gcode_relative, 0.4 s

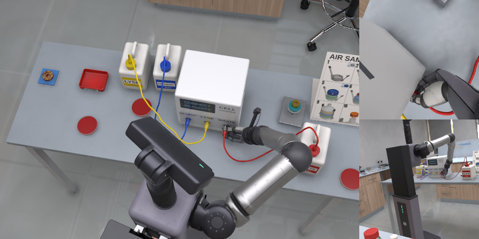R 463 -37 920, 3 96 -28, 14 -28 -95, 7, tips 8 28 105, 16 48 105, 4 48 106, -11 47 103. Base. Camera -214 -244 2538, 36 22 -91, 41 -91 -6

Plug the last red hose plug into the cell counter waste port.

G91 G1 X-11.2 Y-3.0 Z-1.1 A0.0 B0.0 C0.0 S0.0
M100 (thumb) 0.5 -3.1 1.5
M100 (index) 0.7 2.0 1.4
